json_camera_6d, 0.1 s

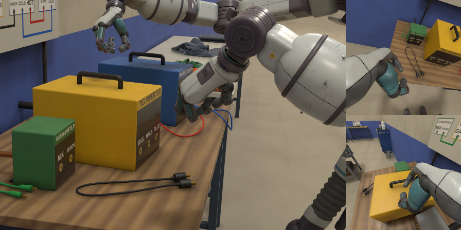R -179 -201 1609, 33 94 -8, -71 19 -67, 8, tips 24 38 133, 26 78 135, 8 54 93. L 80 -8 1135, 21 56 80, 92 -38 3, 13, tips 24 -35 133, 26 -82 135, 9 -55 93. Base. Camera 1382, 5 -96 -27
{"right": {"position": [-0.179, -0.201, 1.609], "rotation": [0.616, -0.282, -0.735, -0.714, 0.193, -0.673], "gripper": 0.008, "thumb": [0.024, 0.038, 0.133], "index": [0.026, 0.078, 0.135], "middle": [0.008, 0.054, 0.093]}, "left": {"position": [0.080, -0.008, 1.135], "rotation": [-0.322, -0.736, 0.596, 0.924, -0.381, 0.029], "gripper": 0.013, "thumb": [0.024, -0.035, 0.133], "index": [0.026, -0.082, 0.135], "middle": [0.009, -0.055, 0.093]}, "base": [0.000, 0.000, 0.000]}

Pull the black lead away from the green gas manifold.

{"right": {"position": [-0.180, -0.200, 1.609], "rotation": [0.616, -0.283, -0.735, -0.714, 0.193, -0.673], "gripper": 0.008, "thumb": [0.024, 0.038, 0.133], "index": [0.026, 0.078, 0.136], "middle": [0.008, 0.054, 0.093]}, "left": {"position": [0.080, -0.007, 1.135], "rotation": [-0.322, -0.736, 0.596, 0.924, -0.381, 0.029], "gripper": 0.013, "thumb": [0.024, -0.035, 0.133], "index": [0.026, -0.082, 0.136], "middle": [0.009, -0.055, 0.093]}, "base": [0.005, 0.036, -0.005]}
